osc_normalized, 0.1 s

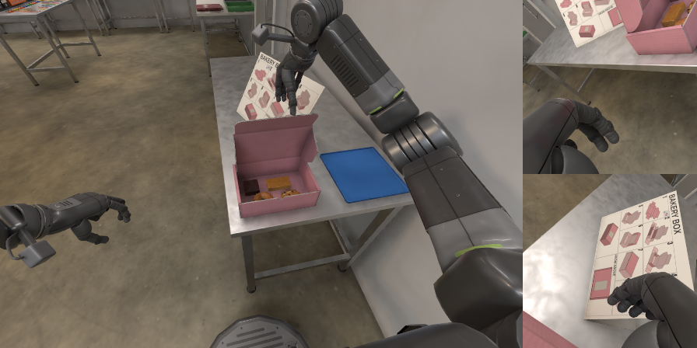R 590 -193 1107, -16 -1 -99, 99 2 -16, 91, tips 15 -10 123, 21 96 126, 4 96 125, -13 97 121, -28 97 106. L 385 271 952, 7 -5 -100, -81 57 -9, 41, tips 15 -19 125, 24 -75 125, 6 -75 126, -10 -40 66, -21 -40 59. Base. Head -12 46. Camera 80 -14 1401, 66 -15 -74, -21 -98 1

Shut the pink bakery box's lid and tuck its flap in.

[-0.004, -0.003, 0.001, 0.000, 0.000, 0.000, -0.47, 0.005, 0.007, 0.000, 0.000, 0.000, 0.000, 0.000, 0.000, 0.000, 0.000, 0.000, 0.000, 0.000, 0.000, 0.000, 0.000, 0.000, 0.000, 0.000, 0.000, 0.000, 0.14, 0.000, 0.000, 0.000, 0.000, 0.000, 0.000, 0.000, 0.000, 0.000, 0.000, 0.000, 0.000, 0.000, 0.000, 0.000, 0.000, 0.000, 0.000, 0.000, 0.000]
